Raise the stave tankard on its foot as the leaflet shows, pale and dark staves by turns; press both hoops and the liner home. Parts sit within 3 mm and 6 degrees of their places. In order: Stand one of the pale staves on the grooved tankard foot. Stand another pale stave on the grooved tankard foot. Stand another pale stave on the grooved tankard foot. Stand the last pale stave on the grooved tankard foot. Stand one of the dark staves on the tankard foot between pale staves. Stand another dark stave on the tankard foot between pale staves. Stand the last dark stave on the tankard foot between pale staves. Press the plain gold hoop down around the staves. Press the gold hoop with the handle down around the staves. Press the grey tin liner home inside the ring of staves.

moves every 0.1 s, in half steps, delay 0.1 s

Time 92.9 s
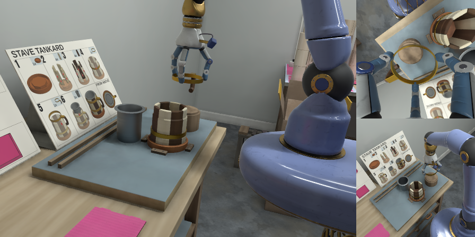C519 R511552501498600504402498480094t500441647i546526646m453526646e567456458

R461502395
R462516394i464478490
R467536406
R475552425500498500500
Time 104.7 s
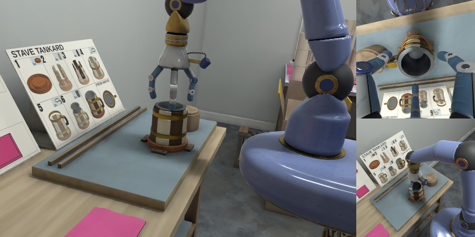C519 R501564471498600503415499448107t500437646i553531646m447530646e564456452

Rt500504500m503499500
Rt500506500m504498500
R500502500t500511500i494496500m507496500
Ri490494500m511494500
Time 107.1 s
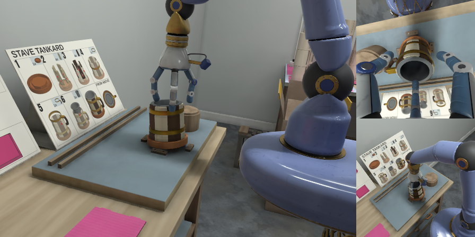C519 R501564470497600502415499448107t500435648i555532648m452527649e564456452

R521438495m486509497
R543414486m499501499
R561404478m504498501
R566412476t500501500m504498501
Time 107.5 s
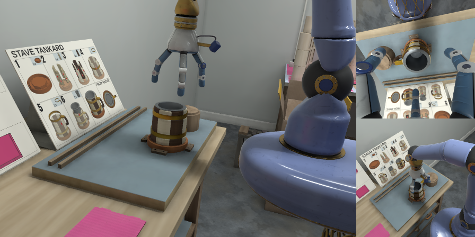C519 R508550468497600503415498448136t500424647i564537647m432539646e573453448

R559432478
R536456487
R517478494
R504492498
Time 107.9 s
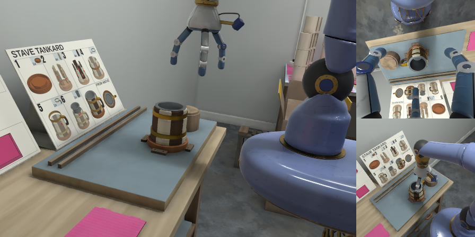C519 R518537465496600503415498448133t500425647i564537647m435538646e589451440

hold
hold
hold
hold
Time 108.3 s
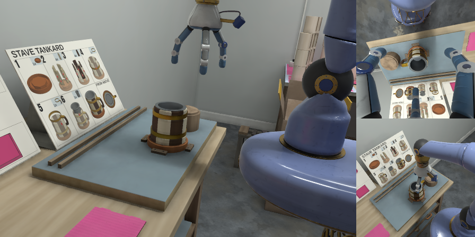C519 R518536464497600503415499448133t500425647i564537647m435538646e589451439

hold
hold
hold
hold
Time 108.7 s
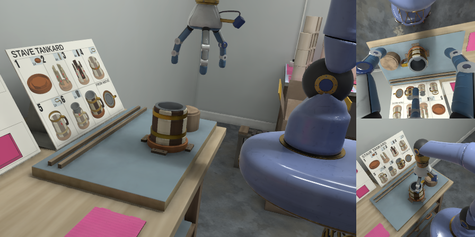C519 R518536464497600503415499448133t500425647i564537647m435538646e589451440

hold
hold
hold
hold
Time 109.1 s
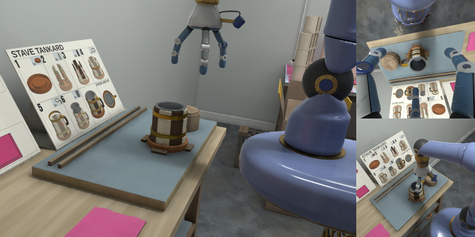C519 R518536464497600503415499448133t500425647i564537647m435538646e589451440

done
